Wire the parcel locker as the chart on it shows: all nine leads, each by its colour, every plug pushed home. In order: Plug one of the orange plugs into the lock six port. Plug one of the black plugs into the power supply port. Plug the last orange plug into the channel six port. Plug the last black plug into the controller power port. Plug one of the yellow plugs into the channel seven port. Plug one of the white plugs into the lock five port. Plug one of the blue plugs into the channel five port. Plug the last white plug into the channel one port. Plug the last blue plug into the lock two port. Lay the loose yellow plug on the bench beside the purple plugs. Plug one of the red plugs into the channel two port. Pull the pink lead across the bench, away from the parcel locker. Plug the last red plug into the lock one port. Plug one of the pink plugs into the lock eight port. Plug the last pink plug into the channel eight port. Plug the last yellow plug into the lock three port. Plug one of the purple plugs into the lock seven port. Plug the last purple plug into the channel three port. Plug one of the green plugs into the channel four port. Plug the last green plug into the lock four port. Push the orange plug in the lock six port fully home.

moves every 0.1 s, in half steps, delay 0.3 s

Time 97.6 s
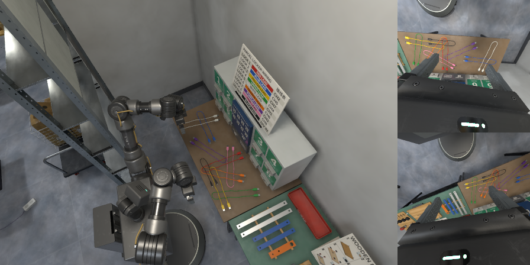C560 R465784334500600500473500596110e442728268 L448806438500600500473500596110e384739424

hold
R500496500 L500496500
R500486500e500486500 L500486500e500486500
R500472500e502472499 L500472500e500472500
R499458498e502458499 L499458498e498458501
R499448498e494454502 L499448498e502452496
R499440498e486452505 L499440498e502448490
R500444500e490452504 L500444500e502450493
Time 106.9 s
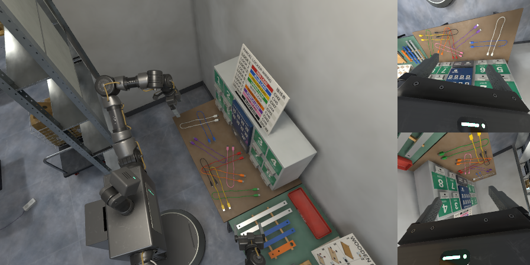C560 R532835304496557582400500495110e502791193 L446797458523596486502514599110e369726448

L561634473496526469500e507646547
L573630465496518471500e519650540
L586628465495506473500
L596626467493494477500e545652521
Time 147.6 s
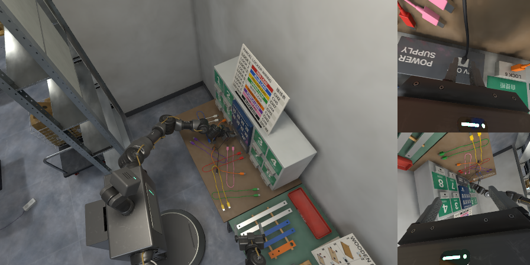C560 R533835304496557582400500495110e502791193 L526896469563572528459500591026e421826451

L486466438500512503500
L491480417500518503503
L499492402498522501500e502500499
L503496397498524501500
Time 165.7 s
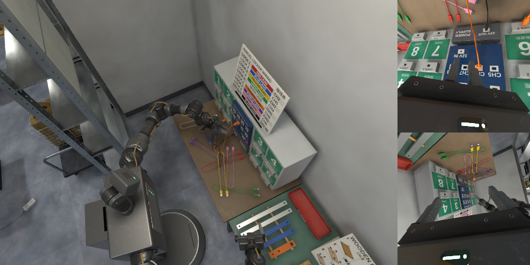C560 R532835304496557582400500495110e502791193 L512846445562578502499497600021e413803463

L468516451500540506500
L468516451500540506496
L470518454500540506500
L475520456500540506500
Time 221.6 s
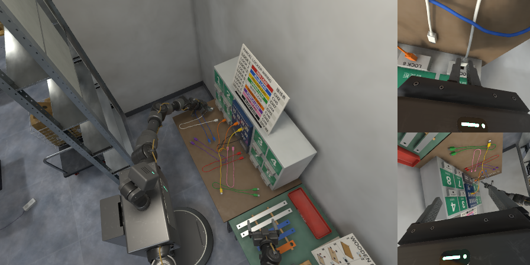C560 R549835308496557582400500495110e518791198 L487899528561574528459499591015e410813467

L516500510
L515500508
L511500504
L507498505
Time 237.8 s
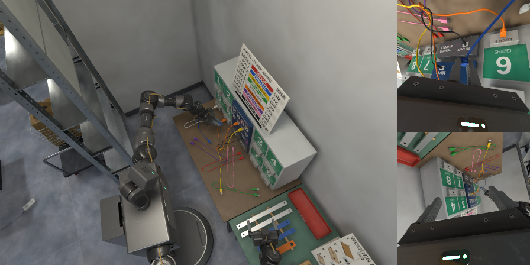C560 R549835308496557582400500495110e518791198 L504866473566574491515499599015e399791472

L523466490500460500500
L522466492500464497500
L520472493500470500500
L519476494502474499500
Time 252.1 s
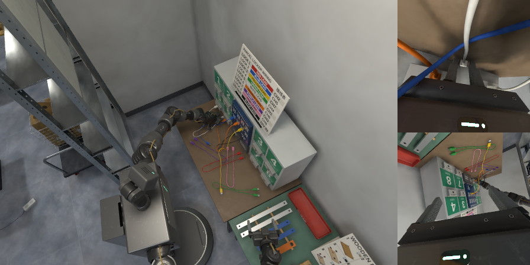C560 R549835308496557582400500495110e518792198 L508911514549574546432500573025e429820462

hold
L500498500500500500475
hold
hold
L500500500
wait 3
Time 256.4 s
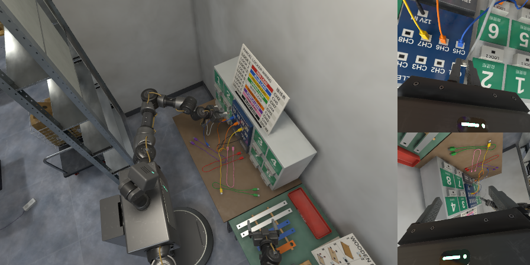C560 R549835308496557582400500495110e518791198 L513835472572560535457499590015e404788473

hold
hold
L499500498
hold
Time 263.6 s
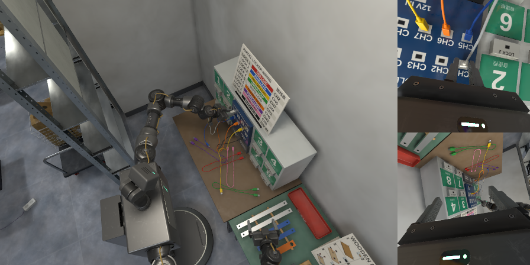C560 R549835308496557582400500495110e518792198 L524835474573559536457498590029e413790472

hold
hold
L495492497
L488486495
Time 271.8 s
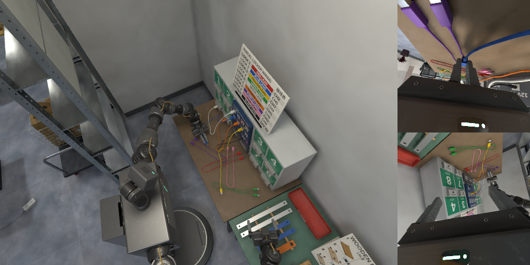C560 R549835308496557582400500495110e518791198 L476902459535574443585500553012e412805470

L500462527468478509500
L500462527468478509500
L501460528467478511500
L500462527465478509500e511506498
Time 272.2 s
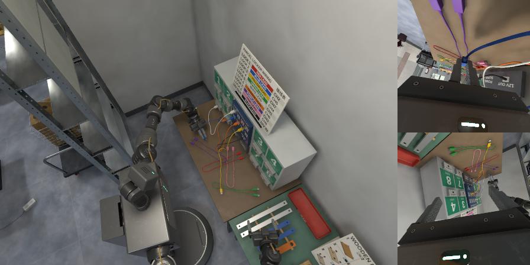C560 R549835308496557582400500495110e518791198 L474894462538568437580511559012e410802471

L501462528467478508500
L500462527468478509500
L500460527468478509500
L500460527468478509500
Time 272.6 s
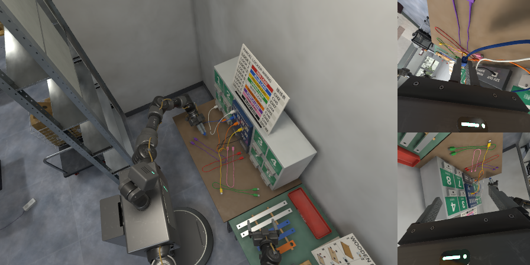C560 R549835308496557582400500495110e518791198 L474886467544556430569529566012e412803470

L498460528467478508500
L501460528465478509500
L502460527465478509500
L501460528468478509500
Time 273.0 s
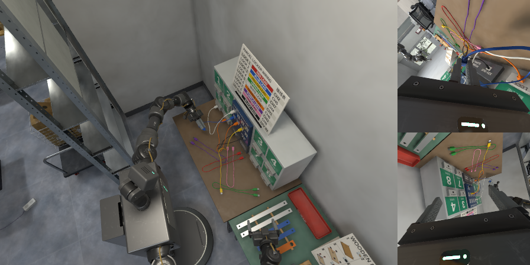C560 R549835308496557582400500495110e518791198 L474879473551543426557548567012e413804470

L501462528468478509500
L507464529468476509500
L515466529468476509500
L528470526468478509500
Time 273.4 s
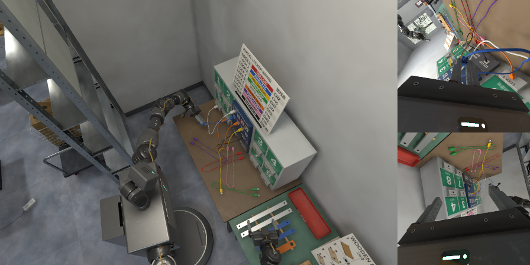C560 R549835308496557582400500495110e518791198 L475871478560530426543566562012e415807469

L538472522465478509500
L545476521465478509500
L547476523468476509500
L547476523468478509500e527512492
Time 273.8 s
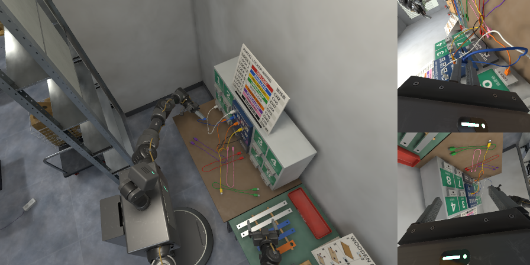C560 R549835308496557582400500495110e518791198 L477863485571518432528582551012e418809468

L547476523468478509500
L544478523468478509500e516506494
L542480524470478508500
L537482521473480508500
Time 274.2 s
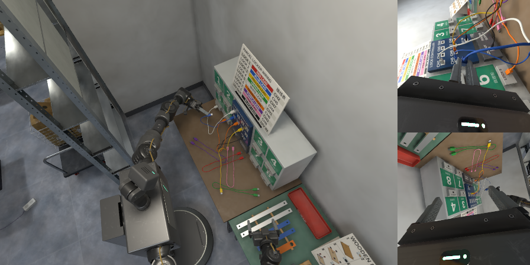C560 R549835308496557582400500495110e518791198 L485859488579510439517591537012e424812466

L534482518474482507500e522500494
L532484515478484506500e510498499
L525488513483486505500
L518490511486490505500e501498502
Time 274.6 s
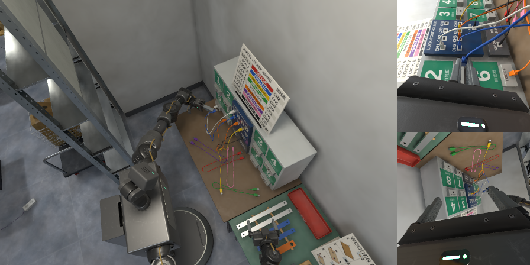C560 R549835308496557582400500495110e518791198 L493855493586503449507598518012e429813465

L514492509490492504500
L508494506493494504500
L507496502
L504498502
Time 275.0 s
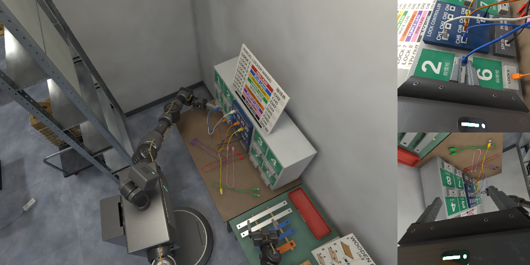C560 R549835308496557582400500495110e518791198 L499852496591500459502600504012e431813464

hold
hold
hold
hold
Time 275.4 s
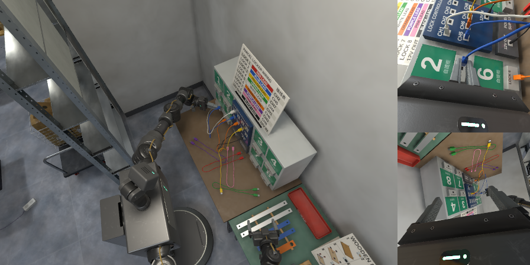C560 R549835308496557582400500495110e518791198 L501851497592500461500600500012e431813464

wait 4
L504500502499500498500e494502500
L510502505499498498500
L518504508497496500500e499506498
L525504510
L526504512
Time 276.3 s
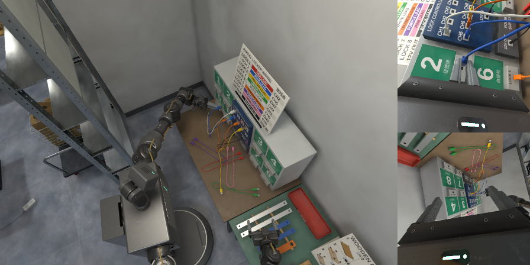C560 R549835308496557582400500495110e518791198 L501851497592500461500600500012e431813464

L522500510500498500500
L515500508
L510500505
hold
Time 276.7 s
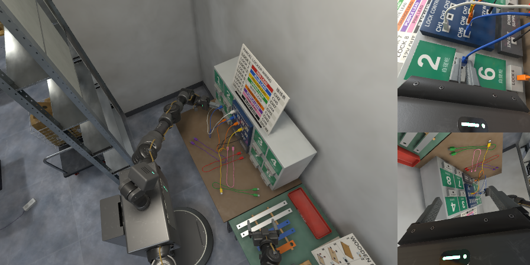C560 R549835308496557582400500495110e518791198 L504852499593499463501600499012e432814464

hold
hold
hold
hold
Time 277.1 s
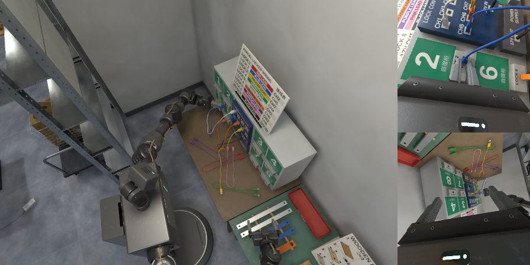C560 R549835308496557582400500495110e518791198 L507852500593499463501600499012e433814463

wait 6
L500498500
L501498502
L504498505
L505500503
L505500503
L505500503e494504500
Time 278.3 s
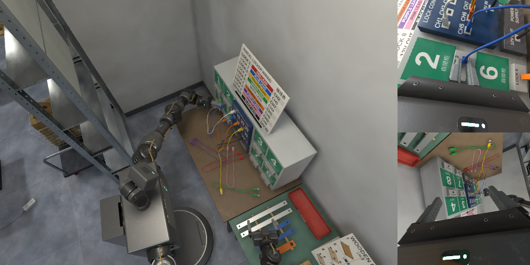C560 R549835308496557582400500495110e518791198 L507852500593499463501600499012e433814463

L507498505
L507500505e490504501
L510500505
L510500505499498498500
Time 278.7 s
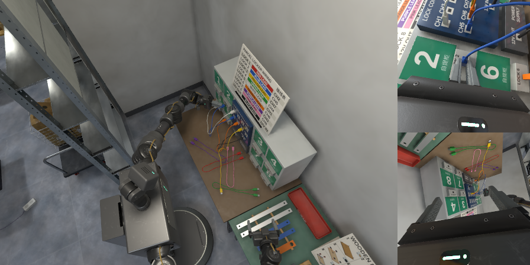C560 R549835308496557582400500495110e518791198 L508852501593499463501600499012e433815463

L510500505
L510500505
L511498506
L514500507
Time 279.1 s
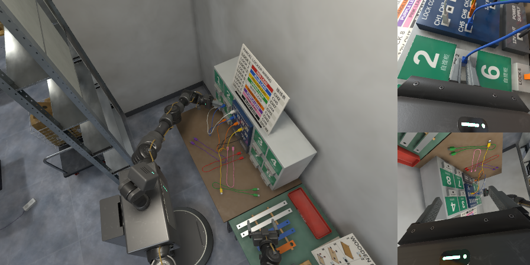C560 R549835308496557582400500495110e518791198 L510852501593499463501600499012e432815463

L514500507
L515498508
L515498508
L515498508e502502499
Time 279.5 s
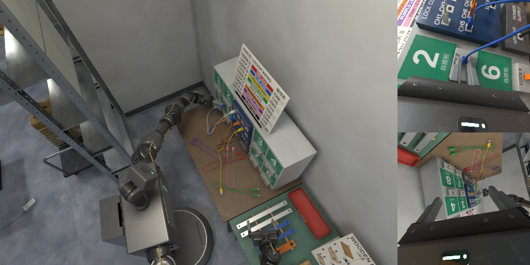C560 R549835308496557582400500495110e519791198 L510852501593499463501600498012e433816462

hold
hold
hold
hold
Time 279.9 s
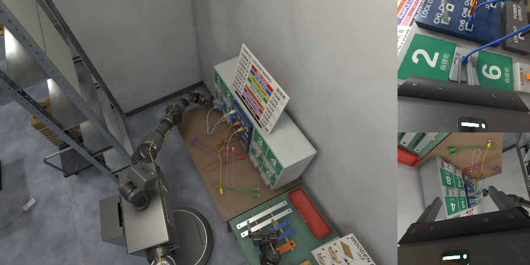C560 R549834308496557582400500495110e519791198 L511852502593499462500600498012e434816462

hold
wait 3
L510498505
L508498503
L504498502
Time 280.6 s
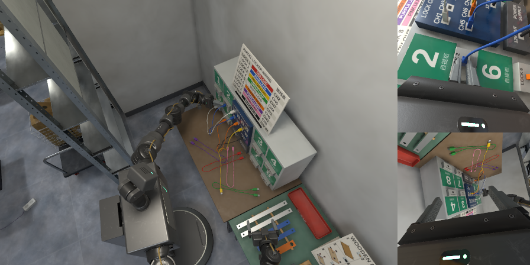C560 R549834308496557582400500495110e519791198 L511852502593499462500600498012e433816462

L500498500
L497498497
L495498497
hold
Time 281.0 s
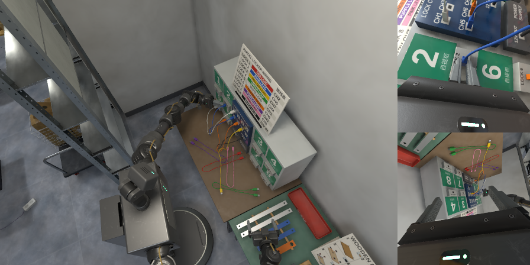C560 R549835308496557582400500495110e518791198 L511852502593499463501600498012e432816463

hold
L495498497
hold
hold
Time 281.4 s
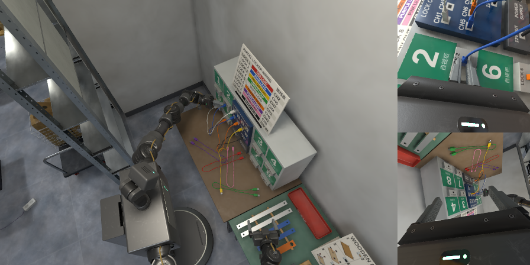C560 R549835308496557582400500495110e518791198 L511852502593499464501600499012e431816463

hold
L495498497
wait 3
L493498498500502500514
L493498498500502500513
hold
hold
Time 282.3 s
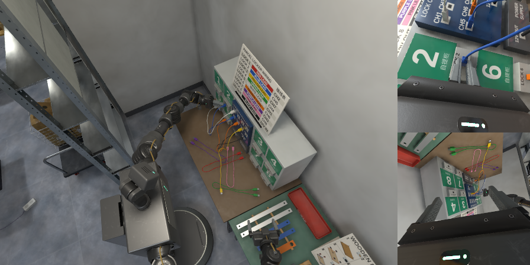C560 R549835308496557582400500495110e518791198 L511852502593499464501600499012e431816463

L499500498
hold
hold
hold
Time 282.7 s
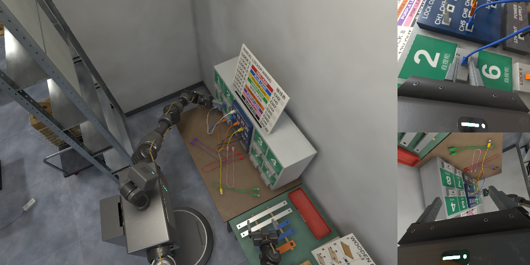C560 R549835308496557582400500495110e519791198 L510852502593498464501600499025e430816463

hold
L491498502
L483498507
L469498514
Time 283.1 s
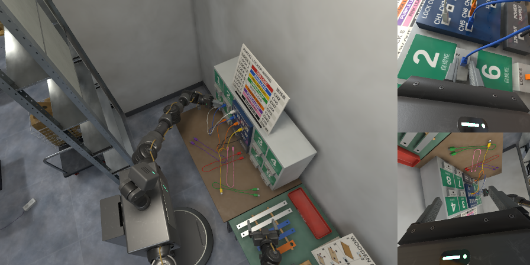C560 R549835308496557582400500495110e519791198 L510852501593499463501600499025e431816463

L456498517
L443496520
L437494516503504497500
L437496494510510494500
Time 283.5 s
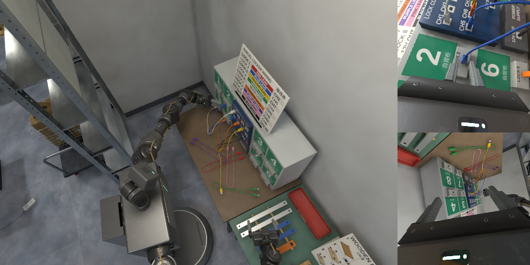C560 R549835308496557582400500495110e518791198 L507852503593499463501600499025e429815464

L441500466521518490500
L447502448525524486500
L450502440529526485500
L455504436528528483500
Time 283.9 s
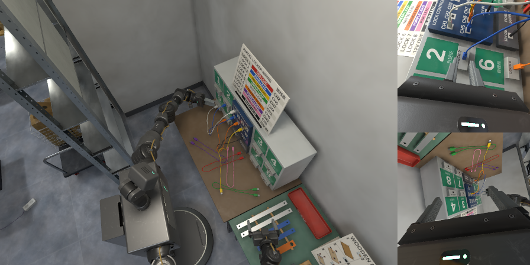C560 R549835308496557582400500495110e518791198 L496851505592498461503600501025e423815465

L453504435529528485500
L454506432529528485500
L453506432529526485500
L464512425528526483500
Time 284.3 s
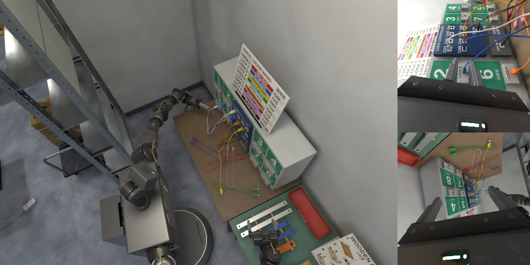C560 R549835308496557582400500495110e518791198 L485852493583498445515597520025e412813467

L474520419528528483500
L486528411529528485500
L493532407529528485500
L496532405529526485500
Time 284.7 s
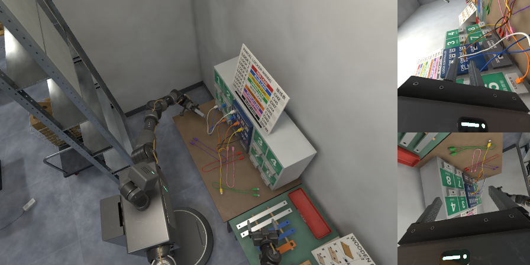C560 R549835308496557582400500495110e519791198 L477854480573502431530589534025e403810468

L498532406529526485500
L498532406529526485500
L501530406529526485500
L501530406528526486500
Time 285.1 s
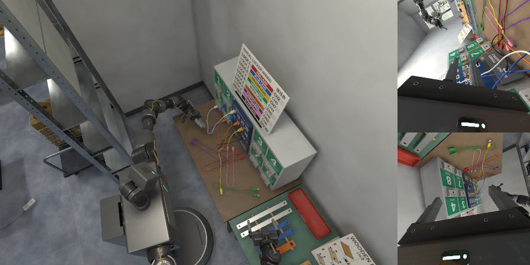C560 R549835308496557582400500495110e518791198 L476860462560510421545578544025e398808469

L499532408528526486500
L496534408529526485500
L498534409529526485500
L502534408529528485500
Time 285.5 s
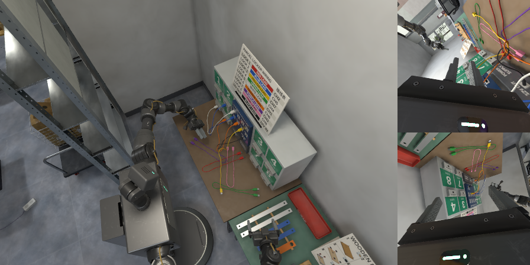C560 R549835308496557582400500495110e518791198 L476866444547520414561564548025e397806469

L510536411529528485500
L521540415529526485500
L531544417529526485500
L537544417529526485500
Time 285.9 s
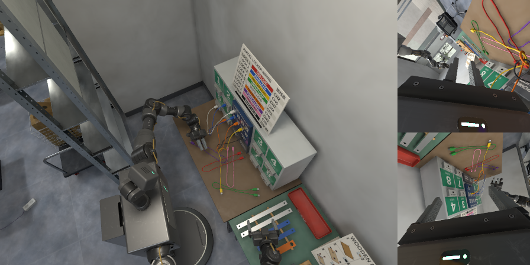C560 R549835308496557582400500495110e519791198 L476873426534533412575547546025e400806469

L539544418529526485500
L538544416529526485500
L538544419529524485503
L538544419529524485500
